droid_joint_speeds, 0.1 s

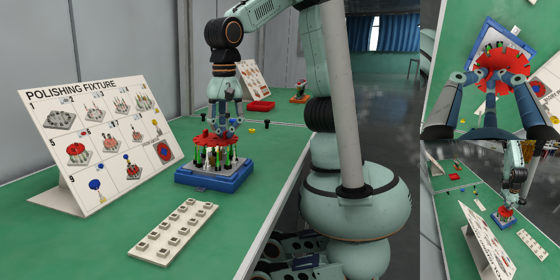R joints -56 -4 116 -11 63 61, 215 288 131, -2 0 -100, 100 -1 -2, 3, tips 0 -12 146, 4 6 144, -7 6 145. Torso joints 102. Base. Camera -66 1028 347, 38 -88 -29, -92 -40 0

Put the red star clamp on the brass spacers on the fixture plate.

[-0.05, -0.07, 0.12, -0.10, -0.13, 0.01, 0.99, 0.000, 0.000, 0.000, 0.000, 0.000, 0.000, 0.000, 0.000, 0.000, 0.000, 0.000, 0.000, 0.00]
